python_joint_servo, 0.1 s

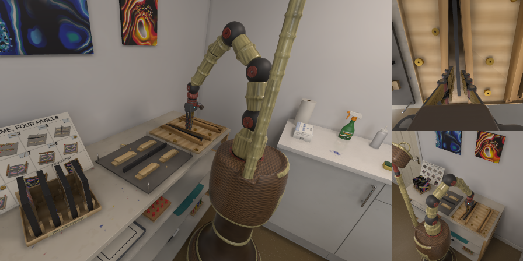R joints 20 11 31 104 0 34 -19, 490 -168 947, 0 0 -100, -2 -100 0, 19. Torso joints 259. Base. Camera -107 872 1515, 41 -79 -45, -86 -50 10
arm.servo_j([0.350, 0.192, 0.542, 1.821, -0.007, 0.585, -0.326])
arm.gripper.move(0.019)
torso.move(0.259)
base.move(0.000, 0.000, 0.000)

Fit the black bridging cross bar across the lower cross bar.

arm.servo_j([0.351, 0.213, 0.556, 1.814, -0.008, 0.557, -0.326])
